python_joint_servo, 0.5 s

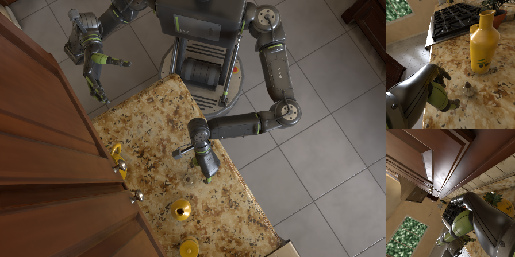R joints 51 39 7 138 -116 74 -63, 397 -163 408, 30 94 13, 95 -31 1, 96, tips 15 -12 123, 21 106 124, 4 106 125, -13 107 122, -28 104 102. L joints 85 29 -82 98 -136 99 -57, 583 125 59, 29 -21 -93, -60 -80 0, 38, tips 15 -10 124, 15 -83 125, 6 -44 75, -10 -40 66, -21 -39 60. Torso joints 395. Camera 612 124 1372, -14 -5 -99, -24 97 -1
right.servo_j([0.895, 0.684, 0.122, 2.412, -2.027, 1.293, -1.098])
right.gripper.move(0.096)
right.move_thumb(0.015, -0.012, 0.123)
right.move_index(0.021, 0.106, 0.124)
right.move_middle(0.004, 0.106, 0.125)
right.move_ring(-0.013, 0.107, 0.122)
right.move_little(-0.028, 0.104, 0.102)
left.servo_j([1.479, 0.505, -1.436, 1.711, -2.374, 1.723, -0.987])
left.gripper.move(0.038)
left.move_thumb(0.015, -0.010, 0.124)
left.move_index(0.015, -0.083, 0.125)
left.move_middle(0.006, -0.044, 0.075)
left.move_ring(-0.010, -0.040, 0.066)
left.move_little(-0.021, -0.039, 0.060)
torso.move(0.395)

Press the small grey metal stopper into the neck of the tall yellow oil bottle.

left.servo_j([1.451, 0.413, -1.467, 1.581, -2.413, 1.666, -0.986])
left.gripper.move(0.031)
left.move_thumb(0.015, -0.015, 0.124)
left.move_index(0.015, -0.079, 0.125)
left.move_middle(0.006, -0.044, 0.074)
